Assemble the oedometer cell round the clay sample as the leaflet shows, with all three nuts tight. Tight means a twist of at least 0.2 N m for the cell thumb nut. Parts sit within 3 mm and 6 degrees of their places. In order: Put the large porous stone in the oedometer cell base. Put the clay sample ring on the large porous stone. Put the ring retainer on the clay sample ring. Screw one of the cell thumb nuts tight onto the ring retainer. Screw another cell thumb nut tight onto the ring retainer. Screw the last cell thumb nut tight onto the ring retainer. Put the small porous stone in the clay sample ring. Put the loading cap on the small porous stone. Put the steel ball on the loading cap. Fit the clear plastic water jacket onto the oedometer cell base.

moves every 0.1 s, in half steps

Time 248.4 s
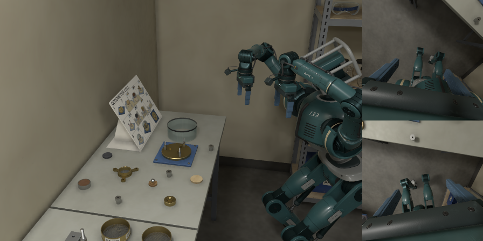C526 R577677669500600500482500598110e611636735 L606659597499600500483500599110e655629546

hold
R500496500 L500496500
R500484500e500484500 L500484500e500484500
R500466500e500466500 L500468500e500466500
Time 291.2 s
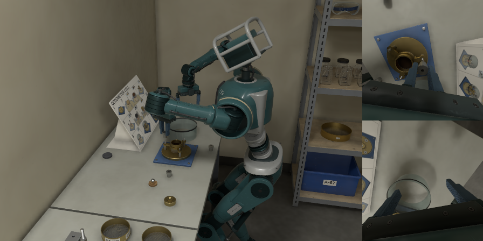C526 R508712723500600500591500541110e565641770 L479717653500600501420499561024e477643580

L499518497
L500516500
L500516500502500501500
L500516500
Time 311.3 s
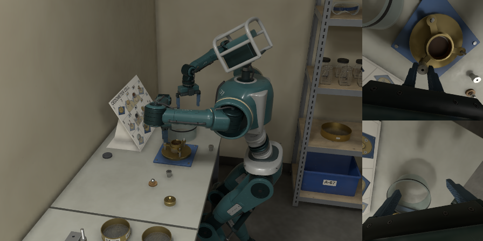C526 R508712723500600500591500541110e565641770 L478725652500600501518501402024e475655579

L499500502502612501500e500504500
L499500502502612501500
L499500502502612501500
L499500502502612501500e500502500
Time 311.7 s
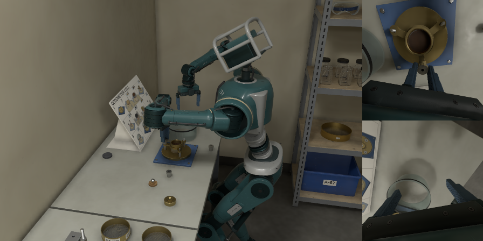C526 R508712723500600500591500541110e565641770 L478725652500600501439500421024e474656579

L499500502502612501500
L499500502500604500500
L499500502500566500500
hold
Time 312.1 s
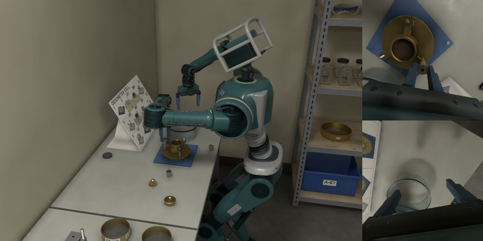C526 R508712723500600500591500541110e565641770 L478725652500600500405500470024e474657579

L499500502502504501500
hold
L499500502502492501510
L499500502500454500508e500494500
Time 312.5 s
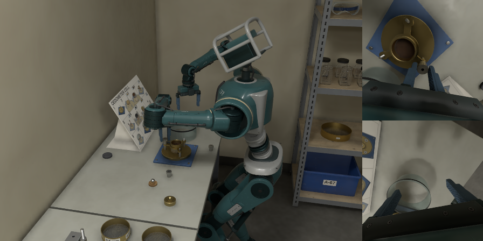C526 R508712723500600500591500541110e565641770 L478725653499600501407500464032e474657578

L500502500500412500500
L501502498500392500500
L501500498500388500500e501494498
L500500500500390500500
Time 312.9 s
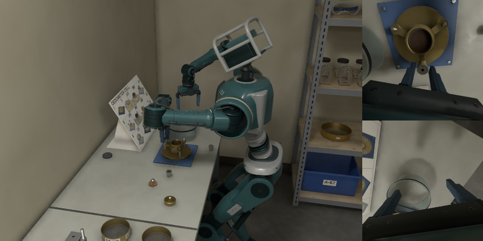C526 R508712723500600500591500541110e565641770 L478725652499600501459501409032e474656579

L500500500500392500500e501490503
L500500500500390500500
L500498500500388500500
L502500501501390498500e500498500
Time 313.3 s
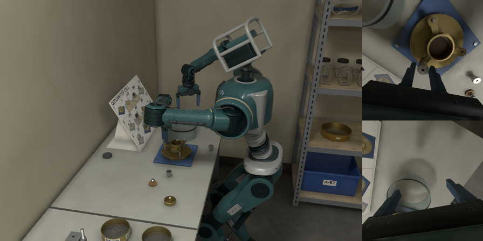C526 R508712723500600500591500541110e565641770 L478725653499600501539501408032e475655579

L500500500501390498500
L498500499500390500500e501492503
L500500500500390500500
L500500500500390500500
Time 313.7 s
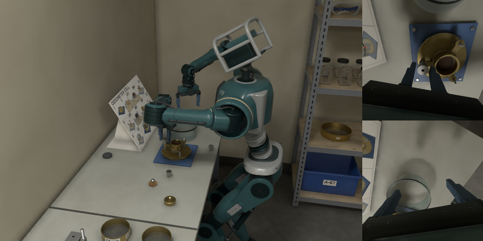C526 R508712723500600500591500541110e565641770 L478725653499600501594501466032e475654579

L500500500500390500500e501490503
L500500500500390500500
L500500500501390498500
L500500500501390498500e501492503
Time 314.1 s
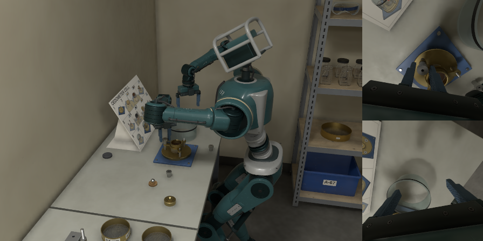C526 R508712723500600500591500541110e565641770 L478725653499600501589500546032e475653579

L500500500500390500500
L500500500500390500500
L500500500500390500500
L500500500500390500500e501490503
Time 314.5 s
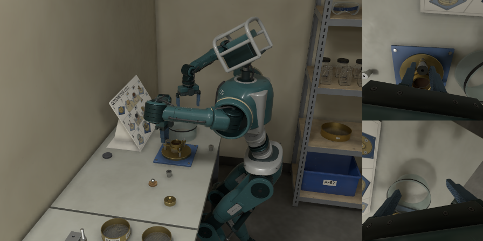C526 R508712723500600500591500541110e565641770 L478725653499600501527499596032e475652580

L500500500500390500500
L500500500500390500500
L500500500501390498500e502490501
L500500500502390501500
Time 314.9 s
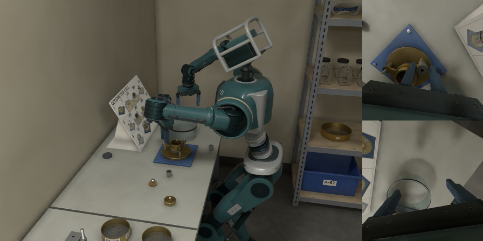C526 R508712723500600500591500541110e565641770 L478725653500600501448499585032e475650580

L500500500500404500468
L500500500500480500500
L500500500500560500500e500502500
L497500501500600500500
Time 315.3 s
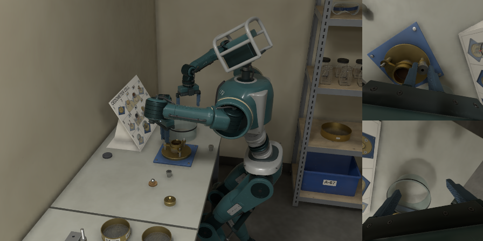C526 R508712723500600500591500541110e565641770 L479725652499600501449499586024e475649580

L499500502500608500500
L499500502500610500500e499506497
L499500502502608501500
L499500502502608501500
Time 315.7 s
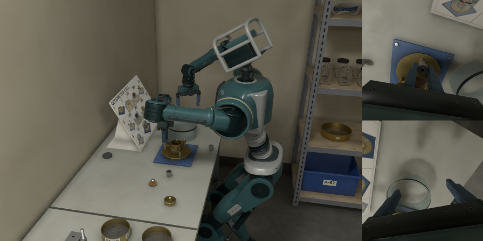C526 R508712723500600500591500541110e565641770 L479725652499600501527499596024e475651580

L499500502500608500500e499506497
L499500502500606500500
L499500502500606500500
L499500502502608501500e500502496
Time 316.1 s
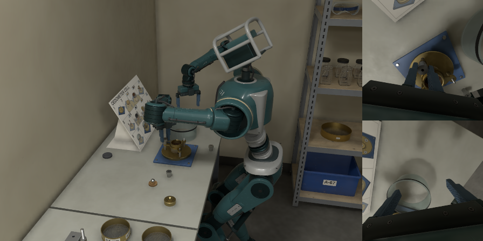C526 R508712723500600500591500541110e565641770 L478725652500600501588500548024e475653579

L499500502502608501500
L499500502500606500500
L499500502499606502500
L499500502500608500500e499504502
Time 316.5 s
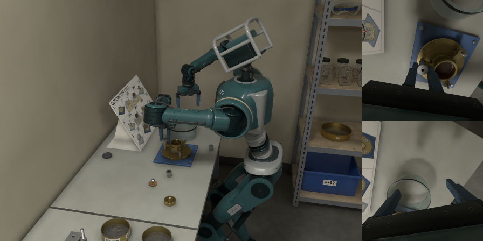C526 R508712723500600500591500541110e565641770 L478725652499600501596501471024e475654579

L499500502500608500500
L499500502502608501500
L499500502502606501500e500502500
L499500502502608501500
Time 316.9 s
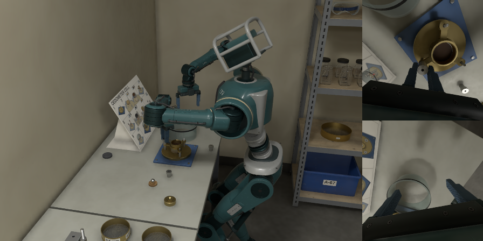C526 R508712723500600500591500541110e565641770 L478726652500600501546501411024e475655579

L499500502502606501500
L499500502502606501500e500504500
L499500502502606501500
L499500502502608501500
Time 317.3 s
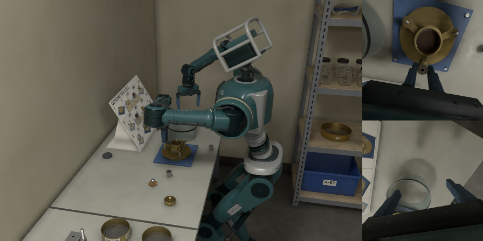C526 R508712723500600500591500541110e565641770 L478726652500600501468501405024e474656579

L499500502500608500500e499504502
L500500500500608500500
L500500500502602501500
L502500501502564501500
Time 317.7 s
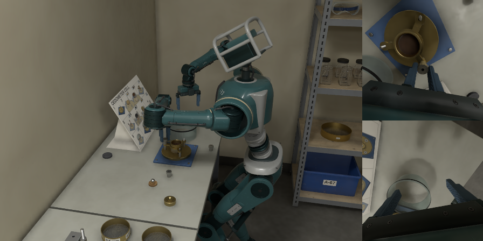C526 R508712723500600500591500541110e565641770 L478725653499600501413500451025e474657578

L500500500500524500500
hold
hold
L500500500500518500500e501492498
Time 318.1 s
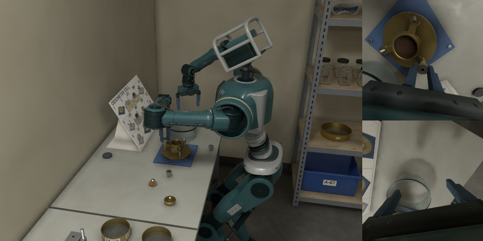C526 R508712723500600500591500541110e565641770 L478725653500600501410500457024e474658578

L500500500500534500500
L501500498500526500500
hold
L500500500500504500500
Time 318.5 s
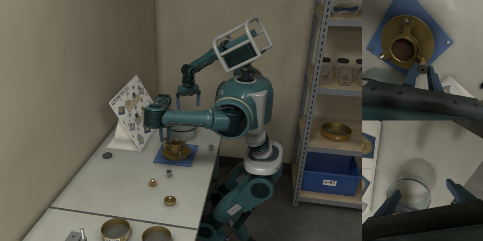C526 R508712723500600500591500541110e565641770 L478725653499600501405500470024e474657578

hold
hold
L500500500500500500513
hold
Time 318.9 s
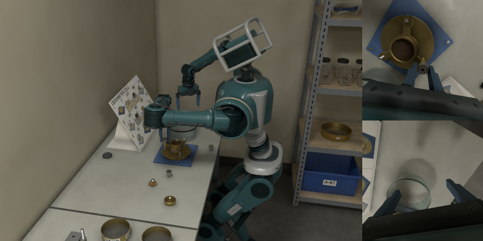C526 R508712723500600500591500541110e565641770 L478725653499600501405500470031e474657578

hold
hold
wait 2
L500482500500490500500
L501464498500474500510
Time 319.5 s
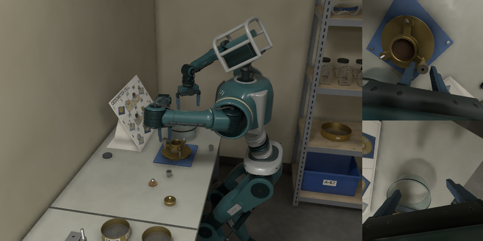C526 R508712723500600500591500541110e565641770 L478724653499600501405500468037e474656578

L502458490500440500500
L502464479500410500500e508474480
L504476469498396499500e509476471
L505486461498394499500e511484463
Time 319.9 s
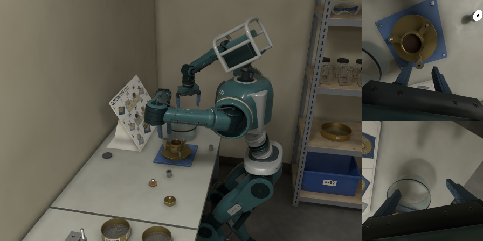C526 R508712723500600500591500541110e565641770 L479717649499600501439500421047e476651574

L507494457500392500500e513488458
L507498455500394500500e514490454
L507498455500394500500e515494458
L507500455499394497500e517494459
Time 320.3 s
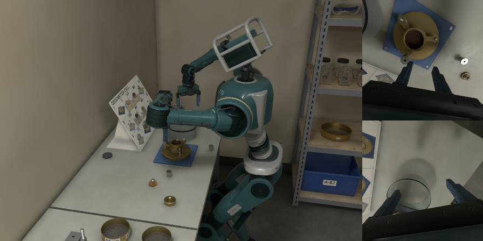C526 R508712723500600500591500541110e565641770 L480716639499600501514501401047e479649564

L507500455499394497500e518494460
L507500457498394499500e518496460
L507500455498392499500e520496461
L507500455500392500500
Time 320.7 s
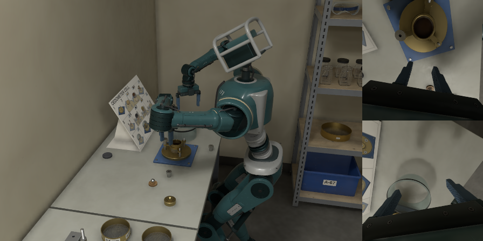C526 R508712723500600500591500541110e565641770 L482716629500600501581501441047e483648555

L507500457500394500500
L505500457498394499500
L505500455498394499500e527500459
L507500455498394499500e530498458
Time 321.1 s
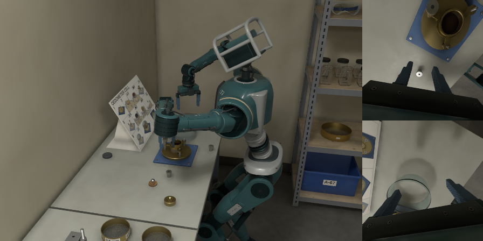C526 R508712723500600500591500541110e565641770 L483716620500600501599500517047e489649546

L507500455498394499500e530506458
L507500455498394499500e532508459
L507502455500392500500e535510460
L507504457500394500500e536514459
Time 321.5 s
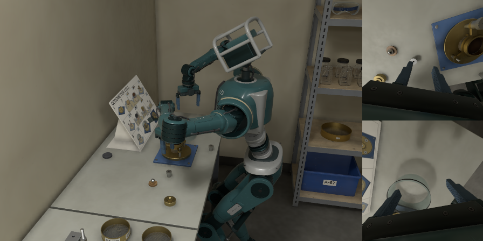C526 R508712723500600500591500541110e565641770 L484716610500600501557500582047e496651536

L506512459498394499500e531518465
L506520464498392499500e529518471
L505530472498394499500e521516480
L503536482498398499500
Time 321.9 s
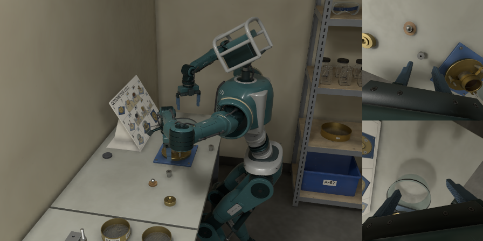C526 R508712723500600500591500541110e565641770 L485720602500600500481500598047e502654530

L501544492498412499500
L501546498499434502500
L500538500499462502500
L502526501
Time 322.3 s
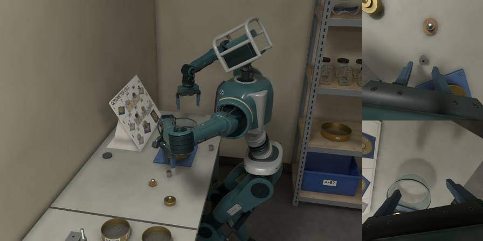C526 R508712723500600500591500541110e565641770 L486729601500600500436500577047e501658530

L500514500
L500504500
hold
hold
hold
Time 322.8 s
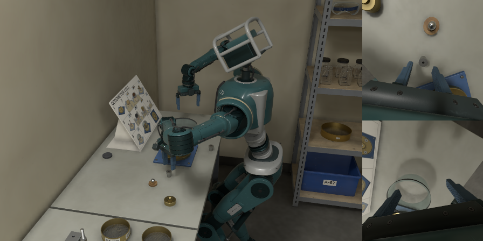C526 R508712723500600500591500541110e565641770 L486731601500600500435500576047e501658530

L498522499
L496542498
L496546498
L497534501e490506509
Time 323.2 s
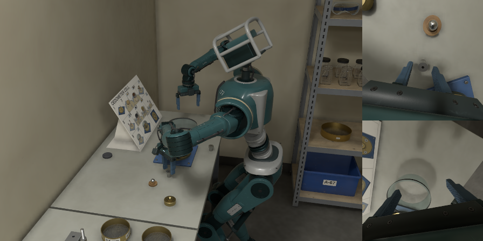C526 R508712723500600500591500541110e565641770 L485738601500600500435500576047e499660531

L500520500e493498506
hold
L500500500
L500500500500500500460
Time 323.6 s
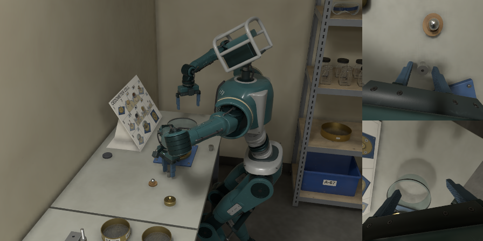C526 R508712723500600500591500541110e565641770 L485740601500600500435500576047e498660532

L500500500500500500460
L500500500500500500460
L500500500500500500467
hold
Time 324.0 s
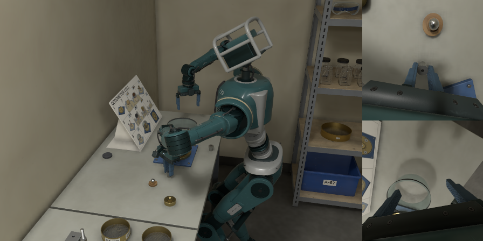C526 R508712723500600500591500541110e565641770 L485740601500600500435500576024e498660532

hold
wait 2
L500478500
L500454500
L500426500
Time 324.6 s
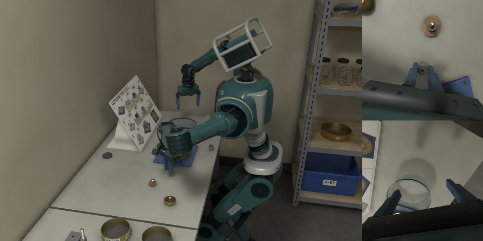C526 R508712723500600500591500541110e565641770 L485736601500600500435500576024e500659531

L500406504
L504400517
L510410534e485454522
L521440565
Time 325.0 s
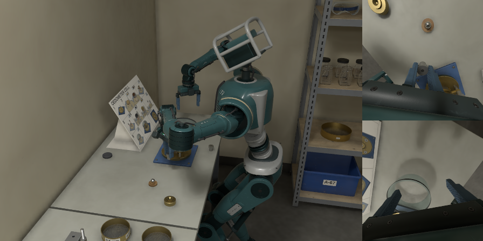C526 R508712723500600500591500541110e565641770 L486715605499600500436500576024e500652532

L531472588
L535492600
L534500602
L533510595e446474606
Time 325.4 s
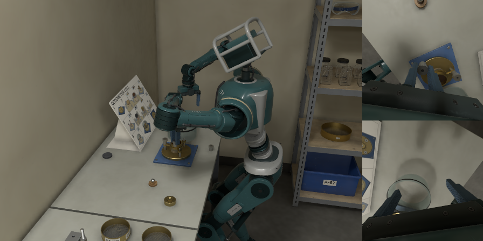C526 R508712723500600500591500541110e565641770 L493712625500600499436500577024e486643552

L528518580e460484594
L517524548
L504522517
L500514500
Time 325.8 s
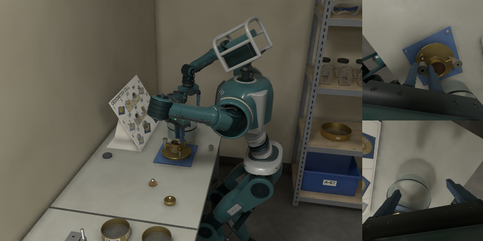C526 R508712723500600500591500541110e565641770 L497716636500600500436500577024e481642566

L501506498500498500500
hold
hold
L498506499502500501500
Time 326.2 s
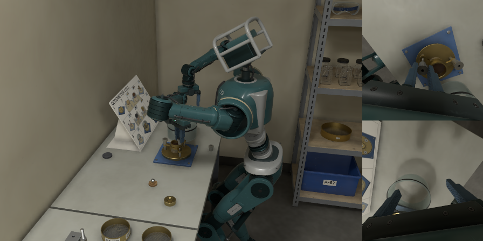C526 R508712723500600500591500541110e565641770 L497717636500600500435500576024e481642566

L498512499
L498516499
L500516500
L499516502
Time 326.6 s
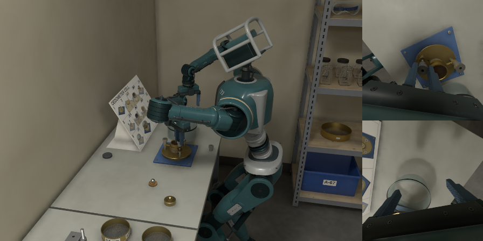C526 R508712723500600500591500541110e565641770 L497720636500600501435499576024e480644566

L500516500
L500516500
L500516500502500501500
L500516500
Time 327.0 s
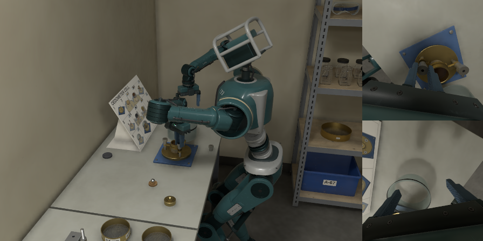C526 R508712723500600500591500541110e565641770 L497723636500600501435499576024e479646566

L500514500
L500508500
hold
hold
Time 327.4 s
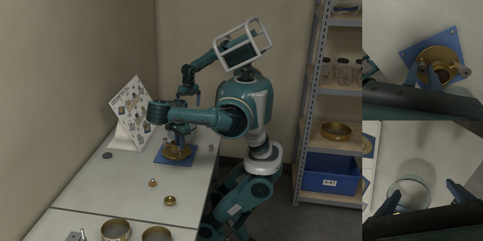C526 R508712723500600500591500541110e565641770 L497725636500600501435499576024e479647566

L499502502500546500500
L499502502500592500500e499498502
L499502502500610500500
L499502502499610502500
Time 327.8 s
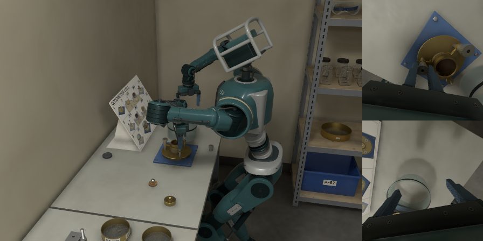C526 R508712723500600500591500541110e565641770 L497725636500600501492499600024e479647567

L499502502502612501500e500504500
L499502502500612500500
L499502502500610500500
L499502502500610500500e498504499
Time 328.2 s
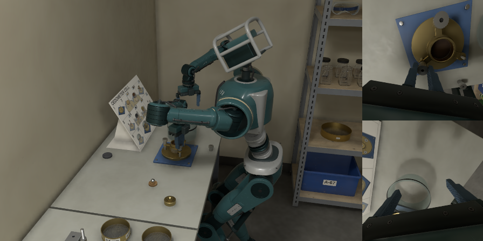C526 R508712723500600500591500541110e565641770 L497725636499600501567500574024e479648567

L499502502500612500500
L499502502500612500500
L500502500500610500500e500502500
L500502500500610500500
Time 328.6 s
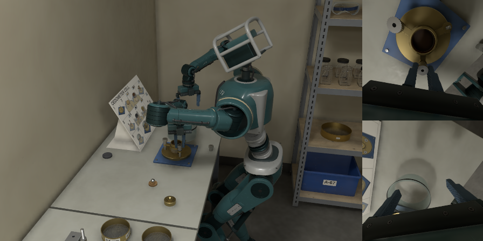C526 R508712723500600500591500541110e565641770 L497725636499600501600501501024e479648566

L499502502500612500500e499500497
L497502501500612500500
L497502501500610500500
L497502501500610500500e500500500
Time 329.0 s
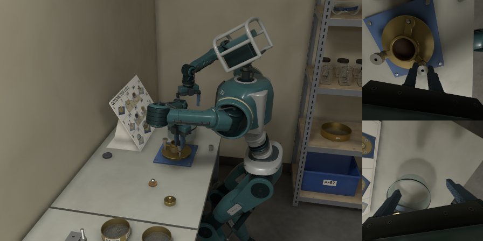C526 R508712723500600500591500541110e565641770 L497725636499600501569501428024e478649566

L497502501500612500500
L497502501500612500500
L497500501500610500500e499504497
L497500501500610500500
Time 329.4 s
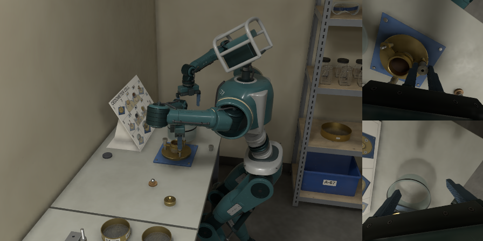C526 R508712723500600500591500541110e565641770 L497725636499600500494500400024e478650566

L497500501500612500500e500500500
L497500501502612501500
L497500501502610501500e502498501
L499500502500610500500
